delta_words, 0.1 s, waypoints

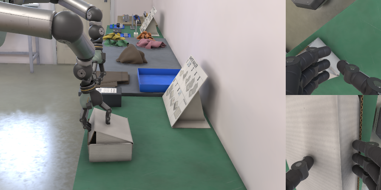R -161 640 1375, 24 97 3, -96 24 -13, 61, tips 0 -41 145, 23 38 146, 0 38 147, -23 38 147. L -198 551 1657, 4 94 -34, 62 25 75, 10, tips 0 15 145, 23 -13 146, 0 -13 146, -23 -12 146. Base. Camera 758, 1 35 94, 100 -4 0

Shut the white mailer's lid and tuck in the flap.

R left 11 down 11 near 2 tipnear 1 tipleft 5 close 4t500501500i500499500m500499500r500498500 L up 1 away 1 tipnear 1 open 1t500499499i500500500m500500500r500500500 B500500500
